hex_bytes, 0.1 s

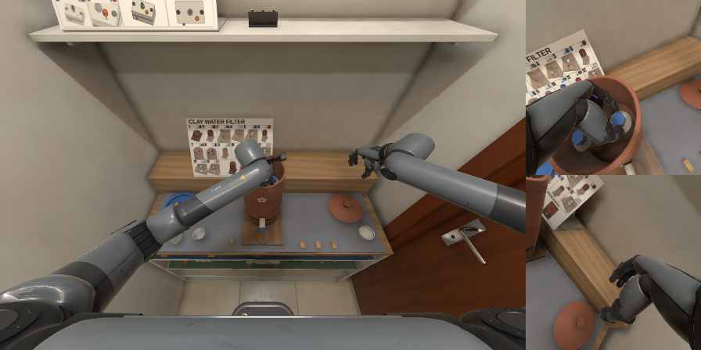R 375 508 458, 10 99 5, -27 -2 96, 52, tips 17 12 124, 27 81 125, 6 81 124, -13 41 66. L 34 539 439, 29 94 -16, 1 -17 -99, 17, tips 16 -23 123, 26 -70 125, 6 -44 75, -13 -40 66. Base. Head 0 50. Camera 875, 0 77 64, 100 0 0

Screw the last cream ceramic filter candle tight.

80080080080080080074280080080080080080080080080080080080080080080083F81A72DD2E800800800800800800800800800800800800800800800800800
